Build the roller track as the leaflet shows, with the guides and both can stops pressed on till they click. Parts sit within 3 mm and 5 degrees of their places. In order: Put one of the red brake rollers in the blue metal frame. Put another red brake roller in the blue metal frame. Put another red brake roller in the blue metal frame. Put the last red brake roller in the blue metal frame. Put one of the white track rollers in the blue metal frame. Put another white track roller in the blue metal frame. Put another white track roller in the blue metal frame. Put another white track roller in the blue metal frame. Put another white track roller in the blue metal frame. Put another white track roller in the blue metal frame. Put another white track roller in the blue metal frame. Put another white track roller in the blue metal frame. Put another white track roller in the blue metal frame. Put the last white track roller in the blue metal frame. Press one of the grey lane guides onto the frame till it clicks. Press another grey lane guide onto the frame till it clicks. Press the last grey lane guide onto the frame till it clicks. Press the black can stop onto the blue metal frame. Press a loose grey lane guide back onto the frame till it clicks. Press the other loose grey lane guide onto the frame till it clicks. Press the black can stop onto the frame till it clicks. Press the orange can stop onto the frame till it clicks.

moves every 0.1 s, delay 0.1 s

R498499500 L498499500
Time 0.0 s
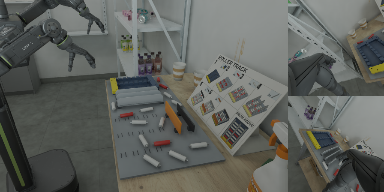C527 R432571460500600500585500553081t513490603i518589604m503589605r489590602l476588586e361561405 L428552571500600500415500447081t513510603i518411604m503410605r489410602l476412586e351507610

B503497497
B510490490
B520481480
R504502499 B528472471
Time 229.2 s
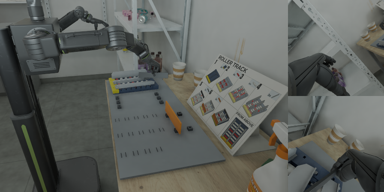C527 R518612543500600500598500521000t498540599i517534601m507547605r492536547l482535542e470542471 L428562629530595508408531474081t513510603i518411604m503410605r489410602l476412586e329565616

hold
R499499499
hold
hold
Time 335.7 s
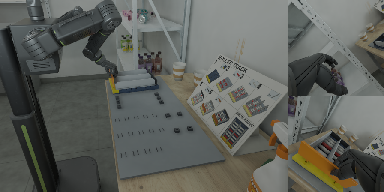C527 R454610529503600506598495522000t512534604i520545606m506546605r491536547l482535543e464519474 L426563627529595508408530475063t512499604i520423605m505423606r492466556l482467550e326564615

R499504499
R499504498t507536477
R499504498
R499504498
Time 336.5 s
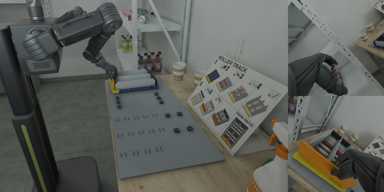C527 R454613529503600507598495522000t513534604i520545606m506546605r491536547l482535543e464521475 L426563627529595508408530475063t512499604i520423605m505423606r492466556l482467550e326564615

hold
R499502499
R499505499
R499506499
R499507499
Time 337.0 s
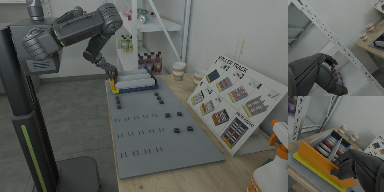C527 R454613529503600507598495522000t513534604i520545606m506546605r491536547l482535543e465522475 L426563627529595508408530475063t512499604i520423605m505423606r492466556l482467550e326564615

R500507499
R500507499
hold
Rt506537477i495480490m498484491
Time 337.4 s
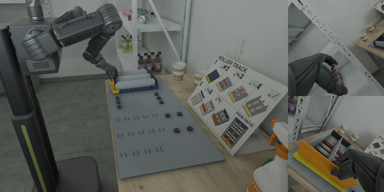C527 R454614529504600507597495522000t513534604i520545606m506546604r491536547l482535543e465523475 L425563627530595508408531475063t512499604i520423605m505423606r492466556l482467550e326563615

R500504499
R500502499
R500502499
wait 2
R500502499t505534479i495482490m499485491
Rt504527486i496485493m499489494r500500499l500501499
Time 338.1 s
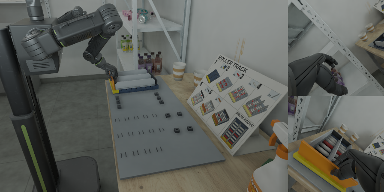C527 R454614529503600507598495522000t513534604i521545606m505546605r491536547l482535543e465522475 L426563627530595508408531475063t512499604i520423605m505423606r492466556l482467550e326563615

R500501499t502520492i497490496m500492497
R500500498t502515494i500492497m500494497
R500499497t503512496i502493498m500496498e498496502
R500498498t502510497i501494498m500497498
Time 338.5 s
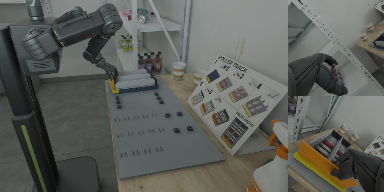C527 R454613529503600507598495522001t512533605i519546606m505547605r491536546l481536542e465522475 L426563627529595508408530475063t512499604i520423605m505423606r492466556l482467550e326563615

R499497499t501508498i500495499m500498499r500500501l500499501
R499496499t500507498i500496499r500499502l501499502
Rt500507498i499497499r500499503
Rt500506498m500498499r500499503l501499502
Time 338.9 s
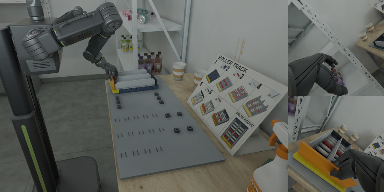C527 R454613529503600507598495522002t513532605i521546606m505547605r491535548l482535544e464521475 L426563627529595508408530475063t512499604i520423605m505423606r492466556l482467550e326563615

Rl500499502
Rm500499500r500499502l500499502
Rt500505499l500500502
Ri499497499r500500502
hold
Rl501500501
Rt500502499i500499499
R499498499t500500499i501500500m500500499r500500499l500500499
Rt500499500i500501500m500501500
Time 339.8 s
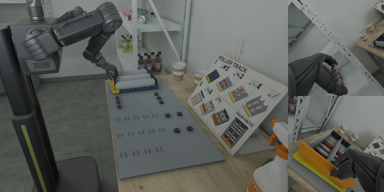C527 R454613529503600507598495522004t512531605i520547606m506548606r492535553l482534548e464521475 L426563627529595508408530475063t512499604i520423605m505423606r492466556l482467550e326564615

Rt500498500i500502500m500502500
R499494498t500498500i499502500m500503500
R500485498t500497500i500503500m500503500
R501471495t500493500i499508500m500508500r500500502l500500501
